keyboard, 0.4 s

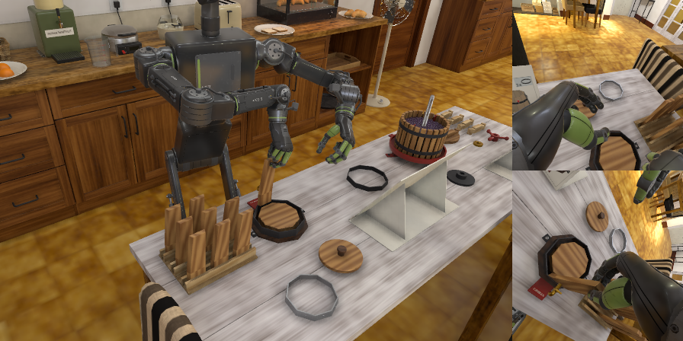R 80 717 1140, -44 90 -3, 63 28 -73, 7, tips 17 37 125, 22 60 122, 4 58 119, -10 40 66, -21 39 60. L 243 646 1080, -64 71 -30, -53 -12 84, 34, tips 15 -22 124, 24 -71 126, 7 -72 125, -10 -40 66, -21 -39 60. Base. Camera 1679, 2 55 83, 100 -4 0

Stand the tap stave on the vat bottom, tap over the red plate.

R> r3 x7 L> x1
